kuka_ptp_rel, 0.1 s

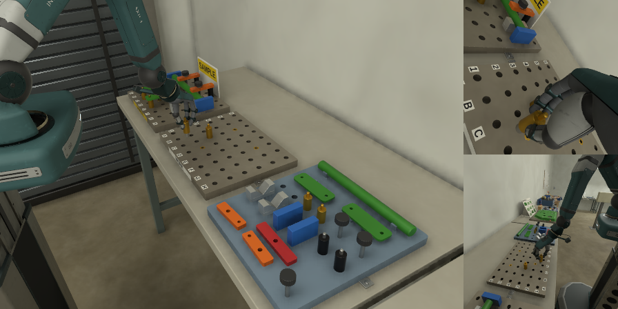R joints -44 44 124 -24 -1, 404 347 969, 0 -1 -100, 72 70 0, 14, tips 14 33 124, 24 62 125, 6 62 124. Torso joints 814. Base. Camera 370 -730 1529, 14 83 -54, 98 -20 -6

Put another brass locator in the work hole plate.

PTP_REL {A1 -0.67, A2 1.45, A3 -0.77, A4 -0.68, A5 -0.10}
GRIP(0.0)
